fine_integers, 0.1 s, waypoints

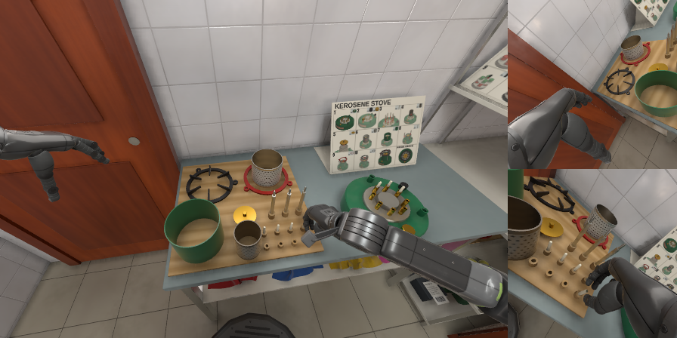R 366 -142 82, -1 0 -100, 95 30 -1, 15, tips 15 32 125, 24 62 125, 7 62 125, -10 40 66, -21 40 60. L 332 417 313, 1 0 -100, -97 26 -1, 96, tips 15 12 123, 21 -106 124, 4 -106 125, -13 -107 122, -28 -104 102. Base. Head 5 45. Camera 71 8 632, 70 6 -71, 9 -100 0
36578,-14197,8181,-18508,-25323,64,1526,1470,3173,12467,2381,6190,12517,653,6208,12538,-990,3984,6618,-2109,3950,5954,33208,41679,31289,-19116,24874,-58,9600,1505,1203,12307,2110,-10570,12422,400,-10623,12529,-1254,-10690,12154,-2814,-10437,10222,0,0,0,867,7871

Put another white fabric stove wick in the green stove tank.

36742,-14133,6374,-18510,-25319,78,1558,1464,3207,12426,2396,6215,12524,655,6202,12541,-995,4004,6557,-2081,3953,5963,33232,41663,31290,-19258,24846,9,9600,1500,1197,12309,2112,-10565,12424,400,-10618,12530,-1257,-10691,12154,-2816,-10436,10223,24,93,-1,907,7830
